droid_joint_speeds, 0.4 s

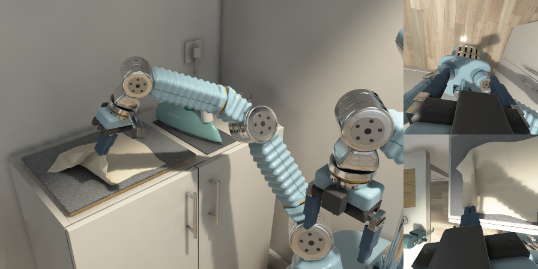R joints 51 11 39 52 -41 86 54, 449 -591 929, 29 -38 -88, -95 -20 -23, 2. L joints -63 19 -9 64 -10 113 51, 312 -20 957, 0 0 -100, 0 -100 0, 94. Torso joints 245. Camera 816 200 1428, -58 -66 -48, -75 66 0

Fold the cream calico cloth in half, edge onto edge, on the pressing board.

[0.58, -0.68, -0.45, 0.71, 0.97, -0.51, 0.06, 1.00, 0.00, 0.00, 0.00, 0.00, 0.00, 0.00, 0.00, 0.00, 0.000]
